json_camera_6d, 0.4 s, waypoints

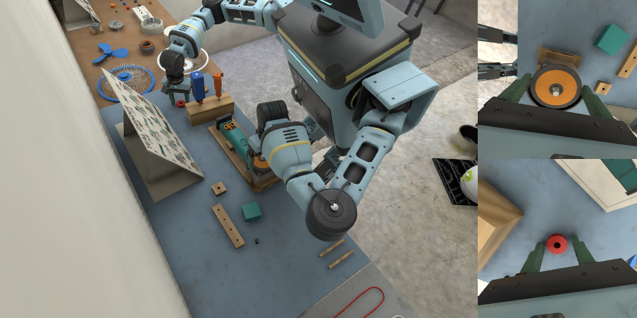R -255 -247 1221, -2 59 81, -99 -11 5, 53. L 85 1 929, -2 59 81, -86 41 -32, 98. Base. Camera 861, 3 -59 -81
{"right": {"position": [-0.255, -0.247, 1.221], "rotation": [-0.120, 0.799, -0.589, -0.992, -0.111, 0.053], "gripper": 0.053}, "left": {"position": [0.085, 0.001, 0.929], "rotation": [0.517, 0.697, -0.497, -0.855, 0.405, -0.323], "gripper": 0.098}, "base": [0.000, 0.000, 0.000]}

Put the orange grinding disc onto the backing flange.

{"right": {"position": [-0.255, -0.247, 1.221], "rotation": [-0.120, 0.799, -0.589, -0.992, -0.111, 0.053], "gripper": 0.053}, "left": {"position": [0.085, 0.002, 0.931], "rotation": [0.517, 0.697, -0.496, -0.855, 0.405, -0.323], "gripper": 0.088}, "base": [0.000, 0.000, 0.000]}
